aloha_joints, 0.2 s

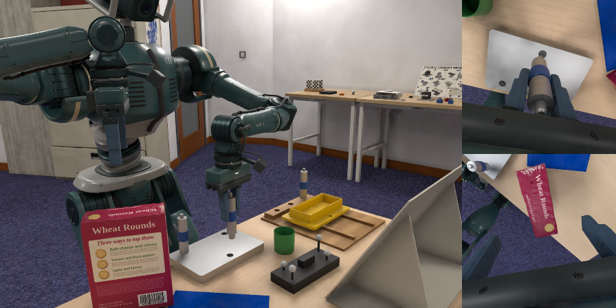R joints 105 65 -86 125 -74 101 9, 350 -251 1072, 0 0 -100, 80 -60 0, 110. L joints 67 16 -83 99 69 -94 81, 396 3 867, 0 0 -100, 0 -100 0, 27. Torso joints 404. Base. Camera 992 -625 1249, -66 70 -26, 73 68 -3
[1.175, 0.282, -1.451, 1.731, 1.197, -1.636, 1.416, 0.25, 1.828, 1.131, -1.493, 2.179, -1.299, 1.760, 0.153, 1.00, 0.404, 0.000, 0.000, 0.000]

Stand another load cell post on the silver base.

[1.153, 0.261, -1.467, 1.699, 1.170, -1.611, 1.408, 0.00, 1.828, 1.131, -1.492, 2.179, -1.299, 1.760, 0.153, 1.00, 0.404, 0.000, 0.000, 0.000]
